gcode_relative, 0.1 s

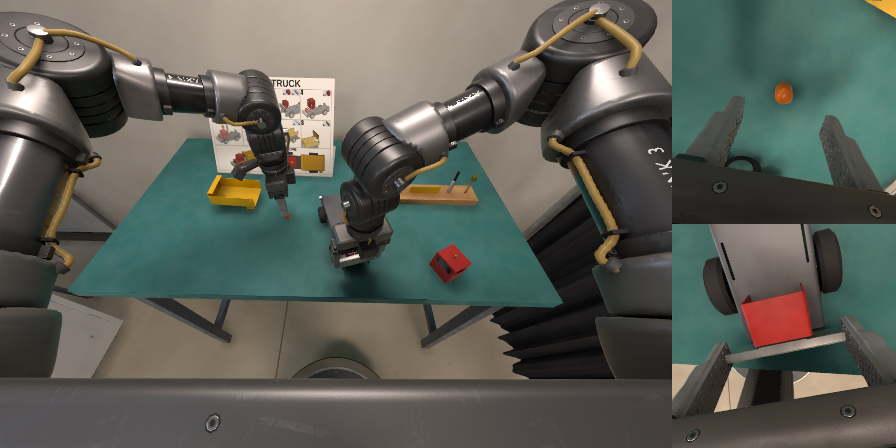R 389 -49 70, 4 1 -100, 27 -96 0, 91. L 569 150 65, 0 -1 -100, 99 17 0, 64. Base. Head 0 52. Camera 125 0 532, 62 0 -79, 0 -100 0

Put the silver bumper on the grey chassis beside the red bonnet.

T1 G91 G1 X0.0 Y0.0 Z-1.3 A0.0 B0.0 C0.0 S81.5
